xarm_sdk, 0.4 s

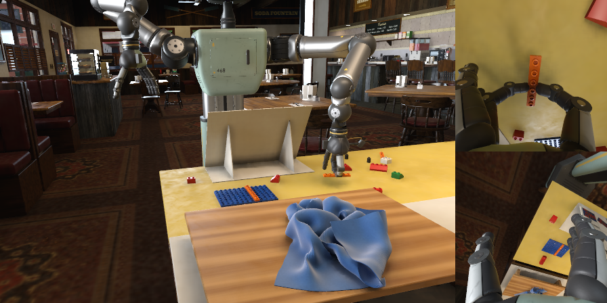R 279 -402 349, 0 0 -100, -49 87 0, 126, tips 0 -75 145, 23 74 147, 0 74 147, -23 74 147. L 500 283 31, 0 0 -100, 96 -28 0, 9, tips 0 16 129, 23 -89 139, 0 -10 131, -23 -89 139. Base. Camera 1552 -350 450, -94 21 -26, 22 97 -3
right.set_servo_cartesian([279.0, -401.9, 349.1, 179.8, -0.1, -150.5])
right.set_gripper_position(850)
right.move_thumb(0.0, -75.3, 145.1)
right.move_index(23.0, 73.6, 146.7)
right.move_middle(0.0, 73.6, 146.7)
right.move_ring(-23.0, 73.6, 146.7)
left.set_servo_cartesian([500.3, 282.6, 31.3, -179.8, -0.1, 73.8])
left.set_gripper_position(62)
left.move_thumb(0.0, 16.4, 129.4)
left.move_index(23.0, -89.2, 139.2)
left.move_middle(0.0, -10.5, 130.9)
left.move_ring(-23.0, -89.0, 139.4)
base.move(0.0, 0.0, 0.0)

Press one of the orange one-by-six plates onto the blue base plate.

right.set_servo_cartesian([279.0, -401.9, 349.1, 179.7, 0.0, -150.5])
left.set_servo_cartesian([500.2, 281.0, 33.9, -179.7, -0.1, 74.1])
left.set_gripper_position(0)
left.move_thumb(0.0, 10.4, 126.1)
left.move_index(23.0, -93.3, 135.7)
left.move_middle(0.0, -1.6, 126.6)
left.move_ring(-23.0, -93.1, 135.8)
base.move(0.1, -0.2, 0.0)
